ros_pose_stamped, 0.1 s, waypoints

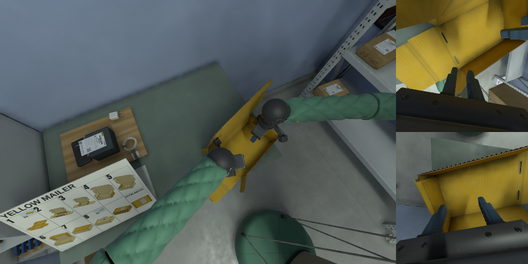R 596 -192 895, 0 0 -100, -7 100 0, 66. L 571 -2 927, -10 -37 -93, -55 -76 36, 20. Base. Camera 527 198 1655, 31 -24 -92, -66 -75 -3
right_pose: {position: {x: 0.5965, y: -0.1917, z: 0.8952}, orientation: {x: -0.035, y: 0.999, z: 0.001, w: 0.000}}
right_gripper: {position: 0.0657}
left_pose: {position: {x: 0.5713, y: -0.0023, z: 0.9275}, orientation: {x: 0.937, y: -0.290, z: 0.005, w: 0.193}}
left_gripper: {position: 0.0203}
base: {forward: 0.0000, left: 0.0000, turn_left: 0.000}

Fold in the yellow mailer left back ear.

right_pose: {position: {x: 0.5968, y: -0.1951, z: 0.8773}, orientation: {x: -0.039, y: 0.999, z: -0.002, w: -0.001}}
right_gripper: {position: 0.0656}
left_pose: {position: {x: 0.5709, y: 0.0031, z: 0.9254}, orientation: {x: 0.945, y: -0.249, z: 0.008, w: 0.211}}
base: {forward: -0.0003, left: -0.0004, turn_left: 0.001}
